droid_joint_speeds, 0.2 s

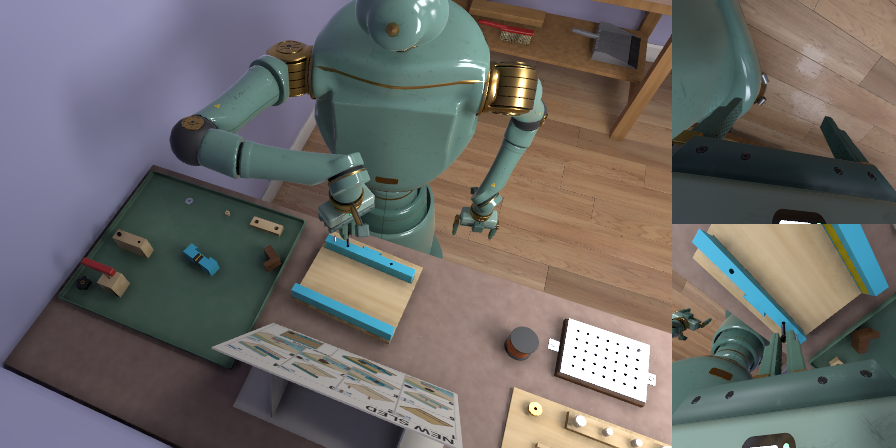R joints 114 26 -98 122 128 -99 81, 390 -67 937, 0 0 -100, 69 -73 0, 8. L joints -31 23 -21 77 12 -34 37, 21 302 416, 0 0 -100, 0 100 0, 110. Torso joints 243. Base. Camera 946 33 1871, -52 -12 -85, -17 99 -3

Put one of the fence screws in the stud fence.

[-0.03, 0.00, -0.02, 0.00, -0.05, 0.02, -0.01, 1.00, 0.00, 0.00, 0.00, 0.00, 0.00, 0.00, 0.00, 0.00, 0.000, 0.000, 0.000, 0.00]
